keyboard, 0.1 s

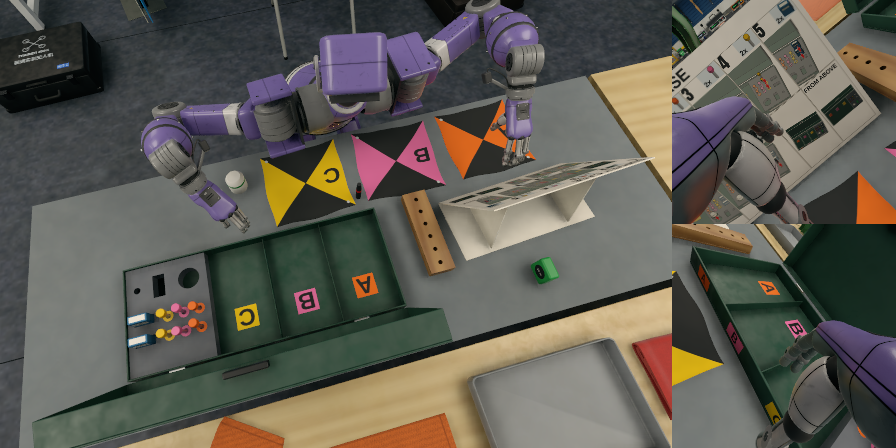R -297 895 390, 0 100 0, 76 0 -65, 78, tips 15 0 124, 24 93 126, 6 93 125, -10 40 66. L 439 871 589, 0 100 0, -16 0 99, 96, tips 15 12 123, 21 -106 124, 4 -106 125, -13 -107 122. Base. Camera 1022, -2 93 38, 100 2 0

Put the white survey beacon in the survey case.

B -4 1 -0.1
